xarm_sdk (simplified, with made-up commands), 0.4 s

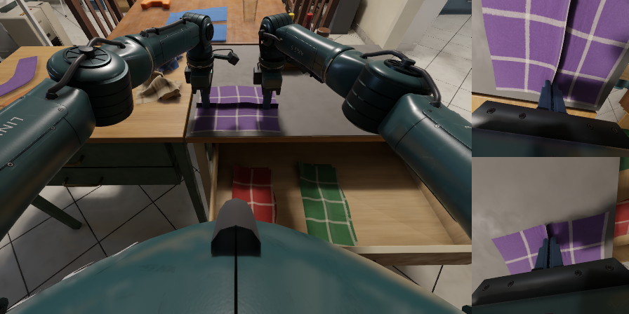R 633 -92 763, 0 0 -100, -100 1 0, 2. L 637 90 763, -1 0 -100, -100 2 1, 2. Base. Head 0 52. Camera 104 0 1180, 62 0 -79, 0 -100 0
right.set_servo_cartesian([633.2, -92.3, 763.2, 179.9, -0.1, -90.7])
right.set_gripper_position(15)
left.set_servo_cartesian([636.7, 90.2, 763.3, 179.7, 0.2, -91.0])
left.set_gripper_position(15)
base.move(0.0, 0.0, 0.0)
head.move(0.0, 52.0)

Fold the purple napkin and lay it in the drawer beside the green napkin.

right.set_servo_cartesian([628.9, -92.6, 791.3, 179.6, 0.0, -90.8])
right.set_gripper_position(24)
left.set_servo_cartesian([631.2, 89.9, 792.1, 179.4, -0.3, -91.0])
left.set_gripper_position(23)
base.move(0.0, 0.1, 0.0)
head.move(0.1, 52.0)
